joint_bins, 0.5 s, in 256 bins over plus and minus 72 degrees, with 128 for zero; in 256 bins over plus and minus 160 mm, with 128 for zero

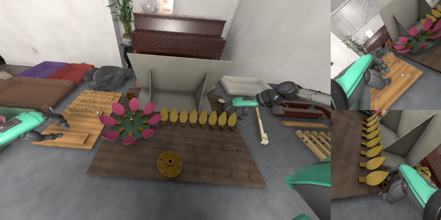R joints 74 103 -78 100 125 -49 -58, 423 -479 29, 0 0 -100, 78 63 0, 42, tips 15 18 124, 24 75 126, 6 76 125, -10 40 66, -21 39 60. L joints 55 94 -60 127 94 -14 -13, 489 238 80, 33 -26 -91, -71 56 -42, 15, tips 15 -31 125, 21 -62 126, 4 -62 126, -12 -62 122, -28 -65 109. Torso joints 181. Base. Camera 173 -27 428, 66 -25 -70, -29 -95 6

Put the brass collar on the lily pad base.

128 128 128 128 128 128 128 50 128 135 128 128 118 127 128 119 128 128 128 128 128 128 128 128 128 128 128 128 128 128 41 128 128 128 128 128 128 128 128 128 128 128 128 128 128 128 128 128 128 128
